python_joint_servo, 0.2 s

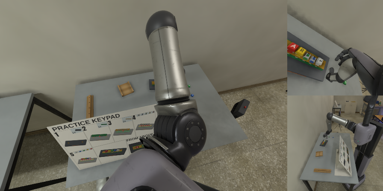R joints 123 34 -49 111 -25 30 48, 262 -551 63, -1 0 -100, 41 -91 0, 16, tips 14 19 90, 14 59 91, 5 37 58, -8 35 51. Torso joints 839. Base. Head -50 60. Camera 94 -53 676, 33 -38 -86, -76 -65 0
arm.servo_j([2.146, 0.587, -0.853, 1.940, -0.442, 0.522, 0.836])
arm.gripper.move(0.016)
arm.move_thumb(0.014, 0.019, 0.090)
arm.move_index(0.014, 0.059, 0.091)
arm.move_middle(0.005, 0.037, 0.058)
arm.move_ring(-0.008, 0.035, 0.051)
torso.move(0.839)
base.move(0.000, 0.000, 0.000)
head.move(-0.865, 1.039)

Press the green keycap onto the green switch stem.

arm.servo_j([2.099, 0.569, -0.865, 1.900, -0.186, 0.323, 0.970])
arm.move_thumb(0.013, 0.019, 0.090)
arm.move_middle(0.005, 0.037, 0.061)
arm.move_ring(-0.008, 0.034, 0.054)
